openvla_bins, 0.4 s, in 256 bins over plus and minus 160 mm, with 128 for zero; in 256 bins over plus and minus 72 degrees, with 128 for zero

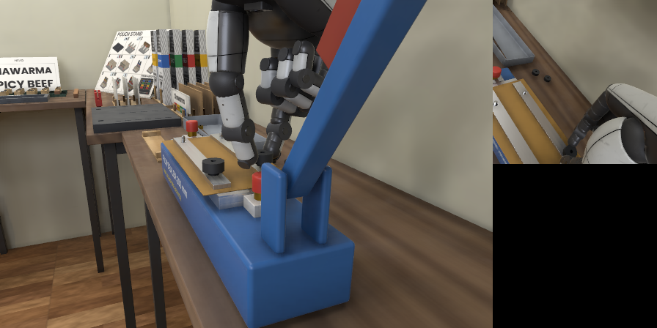R 17 -20 391, -2 95 31, 71 -21 67, 6, tips 22 46 176, 22 84 178, 10 63 89, -14 61 80, -32 59 73. Base. Camera 205, 0 -95 -31

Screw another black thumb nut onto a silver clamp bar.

129 129 128 128 179 145 0 128 128 128 128 128 128 128 128 128 128 128 128 128 128 128 128 128 128
